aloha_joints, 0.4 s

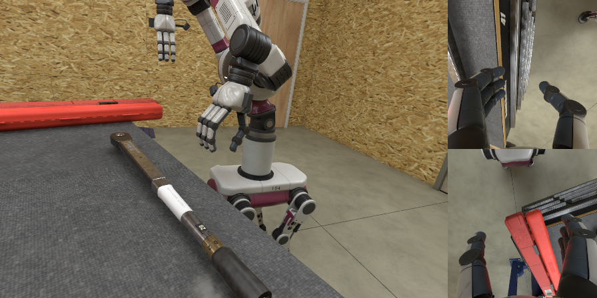R joints 166 2 58 82 151 82 148, 513 34 427, 0 0 -100, 0 100 0, 126, tips 0 -75 145, 23 74 147, 0 74 147, -23 74 147. L joints 155 2 -68 116 67 -54 -89, 433 566 247, 23 6 -97, -93 -27 -24, 59, tips 0 39 145, 23 -38 147, 0 -38 147, -23 -38 147. Torso joints 113. Camera 625 1115 447, -32 -88 -34, -95 31 8
[2.704, 0.030, -1.179, 2.018, 1.173, -0.944, -1.547, 0.47, 0.000, 0.039, 0.145, 0.023, -0.038, 0.147, 0.000, -0.038, 0.147, -0.023, -0.038, 0.147, 2.898, 0.034, 1.020, 1.437, 2.638, 1.425, 2.582, 1.00, 0.000, -0.075, 0.145, 0.023, 0.074, 0.147, 0.000, 0.074, 0.147, -0.023, 0.074, 0.147, 0.113]

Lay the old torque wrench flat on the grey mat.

[2.588, 0.020, -1.169, 1.740, 1.051, -1.097, -1.250, 0.47, 0.000, 0.039, 0.145, 0.023, -0.038, 0.147, 0.000, -0.039, 0.147, -0.023, -0.038, 0.146, 2.896, 0.035, 1.020, 1.438, 2.638, 1.423, 2.581, 1.00, 0.000, -0.075, 0.145, 0.023, 0.074, 0.147, 0.000, 0.074, 0.147, -0.023, 0.074, 0.147, 0.113]
